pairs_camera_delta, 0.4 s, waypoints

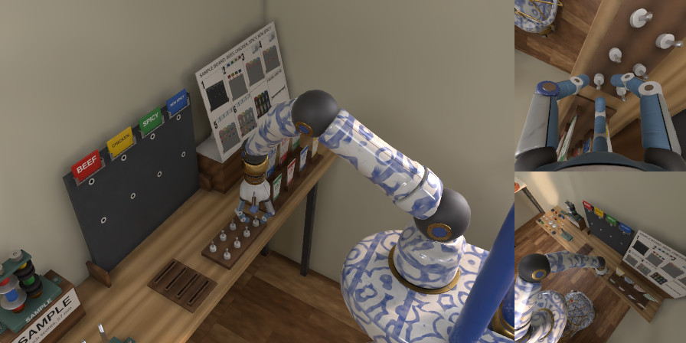R -6 132 1428, 0 76 66, -84 -36 41, 38, tips 0 -27 147, 23 13 147, -24 14 146. Base. Camera 1088, 0 -76 -65

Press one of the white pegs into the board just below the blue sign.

position x=+0 y=+8 z=+7 grip=+1 thumb thumb_x=+0 thumb_y=+0 thumb_z=+0 index index_x=+1 index_y=+1 index_z=+0 middle middle_x=-1 middle_y=+0 middle_z=+0 | base forward=+0 left=+0 turn_left=+0.0
